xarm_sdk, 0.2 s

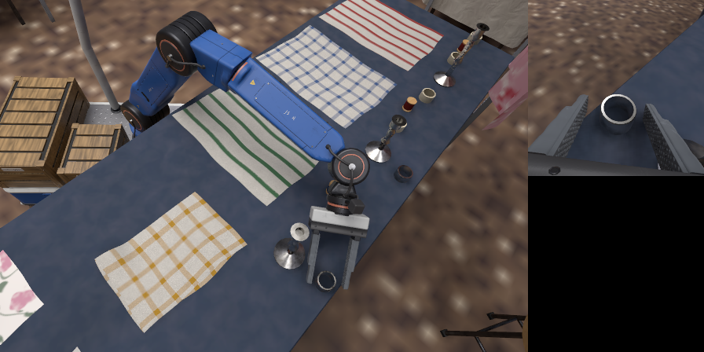R 851 -803 23, -15 -81 -56, -98 18 0, 74. Camera 639 -957 791, 8 49 -87, 100 -4 7
arm.set_servo_cartesian([850.7, -802.6, 23.4, 179.9, -55.9, -100.5])
arm.set_gripper_position(492)

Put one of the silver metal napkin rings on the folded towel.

arm.set_servo_cartesian([850.3, -802.8, 23.7, 180.0, -55.9, -100.6])
arm.set_gripper_position(227)
